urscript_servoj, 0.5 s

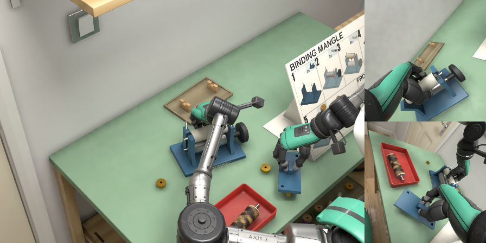R joints 109 42 -83 139 -113 74 -119, 375 10 900, 0 0 -100, 76 65 0, 9, tips 18 32 125, 24 56 126, 6 56 124, -10 43 56, -22 42 51. L joints 108 46 -86 104 72 -61 40, 597 75 906, 2 -8 -100, -91 41 -5, 25, tips 16 -26 124, 21 -66 125, 4 -65 125, -13 -65 122, -27 -65 109. Torso joints 144. Base. Camera -108 850 1967, 52 -49 -70, -68 -74 1
servoj([1.9053, 0.7415, -1.4562, 2.4331, -1.9646, 1.2960, -2.0839]) # right
rq_move(231) # right
set_thumb([0.018, 0.032, 0.125]) # right
set_index([0.024, 0.056, 0.126]) # right
set_middle([0.006, 0.056, 0.124]) # right
set_ring([-0.010, 0.043, 0.056]) # right
set_little([-0.022, 0.042, 0.051]) # right
servoj([1.8911, 0.7989, -1.5095, 1.8181, 1.2549, -1.0631, 0.7061]) # left
rq_move(189) # left
set_thumb([0.016, -0.026, 0.124]) # left
set_index([0.021, -0.066, 0.125]) # left
set_middle([0.004, -0.065, 0.125]) # left
set_ring([-0.013, -0.065, 0.122]) # left
set_little([-0.027, -0.065, 0.109]) # left
set_torso([0.144])
set_base([0.000, 0.000, 0.0000])

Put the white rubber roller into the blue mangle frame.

servoj([1.9064, 0.7417, -1.4544, 2.4326, -1.9617, 1.2966, -2.0847]) # right
rq_move(255) # right
set_thumb([0.021, 0.052, 0.119]) # right
set_index([0.021, 0.042, 0.121]) # right
set_middle([0.006, 0.050, 0.121]) # right
set_ring([-0.011, 0.043, 0.056]) # right
set_little([-0.021, 0.041, 0.051]) # right
servoj([1.8815, 0.7983, -1.5148, 1.8199, 1.2400, -1.0574, 0.7141]) # left
rq_move(227) # left
set_thumb([0.019, -0.060, 0.110]) # left
set_index([0.020, -0.048, 0.119]) # left
set_middle([0.004, -0.056, 0.121]) # left
set_ring([-0.012, -0.060, 0.121]) # left
set_little([-0.027, -0.064, 0.109]) # left
